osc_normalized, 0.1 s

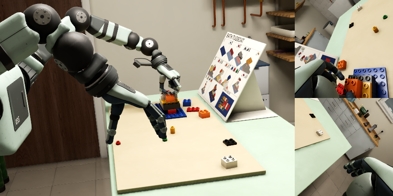R 465 -371 213, 0 0 -100, 98 21 0, 81, tips 13 -10 103, 18 89 104, 3 89 105, -11 90 102. L 580 363 87, -3 -4 -100, -78 62 0, 17, tips 14 -18 91, 14 -58 91, 6 -37 52, -8 -37 48. Base. Camera 497 -1109 490, 0 96 -27, 100 -2 -8

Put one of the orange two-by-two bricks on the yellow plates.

[-0.004, 0.001, 0.002, 0.000, 0.000, 0.000, -1.00, 0.000, 0.000, 0.000, 0.000, 0.000, 0.000, 0.000, 0.000, 0.000, 0.000, 0.000, 0.000, -0.035, -0.048, 0.034, 0.003, -0.014, -0.028, 0.47, 0.000, 0.015, -0.001, 0.000, -0.022, 0.000, 0.000, 0.006, 0.019, 0.000, 0.006, 0.019, 0.000, 0.000, 0.000]
